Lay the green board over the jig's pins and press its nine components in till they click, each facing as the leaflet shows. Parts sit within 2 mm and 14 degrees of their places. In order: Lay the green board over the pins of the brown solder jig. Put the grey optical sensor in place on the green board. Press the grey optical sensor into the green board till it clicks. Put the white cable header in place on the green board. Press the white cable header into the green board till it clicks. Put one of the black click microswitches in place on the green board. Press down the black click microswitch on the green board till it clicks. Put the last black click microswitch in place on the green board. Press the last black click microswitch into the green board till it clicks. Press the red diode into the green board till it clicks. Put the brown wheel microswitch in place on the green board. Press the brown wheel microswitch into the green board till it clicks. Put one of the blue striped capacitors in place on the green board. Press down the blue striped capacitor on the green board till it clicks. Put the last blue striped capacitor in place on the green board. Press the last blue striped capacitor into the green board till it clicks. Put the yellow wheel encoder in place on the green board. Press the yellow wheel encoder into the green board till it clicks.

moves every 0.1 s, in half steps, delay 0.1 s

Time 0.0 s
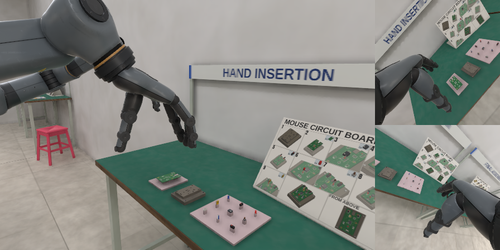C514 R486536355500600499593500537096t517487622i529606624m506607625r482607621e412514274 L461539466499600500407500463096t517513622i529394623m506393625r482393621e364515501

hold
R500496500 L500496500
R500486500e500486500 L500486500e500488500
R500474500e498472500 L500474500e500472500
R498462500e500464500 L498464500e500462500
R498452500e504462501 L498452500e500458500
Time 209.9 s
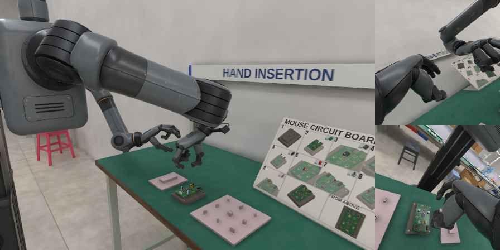C514 R502590449493600495406492468016t517524608i526569609m506544575r487540566e512522380 L488578489588548494452587490050t517486624i527420625m506420625r487459566e394516535

hold
hold
hold
hold
hold
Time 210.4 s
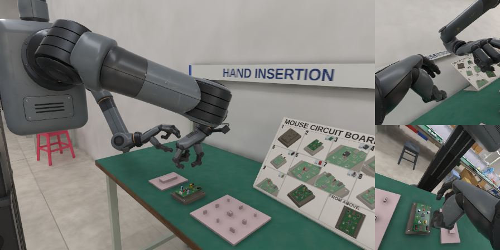C514 R502590449493600495406492468016t517524608i526569609m506544575r487540566e512522380 L488578489588547494452587490050t517486624i527420625m506420625r487459566e394516535

hold
hold
hold
hold
hold
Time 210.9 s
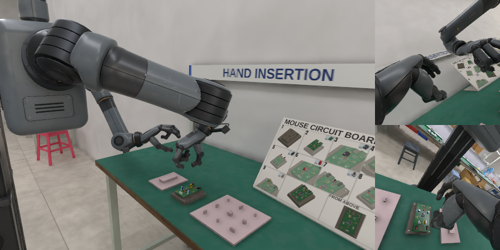C514 R502590449493600495406492468016t517524608i526569609m506544575r487540566e512522380 L488578489588547494452587490050t517486624i527420625m506420625r487459566e394516535

done
